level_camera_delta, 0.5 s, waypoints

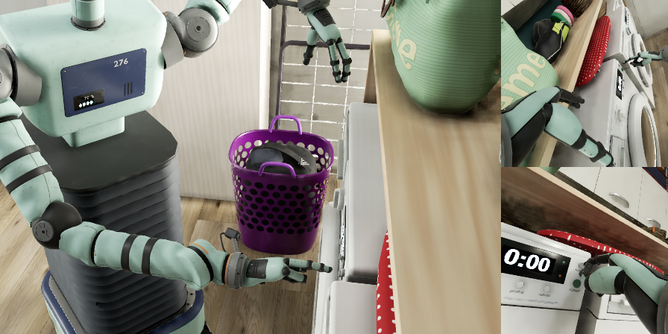R 107 719 695, 86 50 9, 47 -71 -53, 0, tips 28 65 79, 24 93 102, 4 34 54. L 146 455 1012, 0 100 0, -59 0 80, 81, tips 13 10 103, 18 -89 104, 3 -90 105. Camera 1491, 0 56 83, 100 0 0

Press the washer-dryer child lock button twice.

R504553549t500501500i500500500m500500500 L500500500
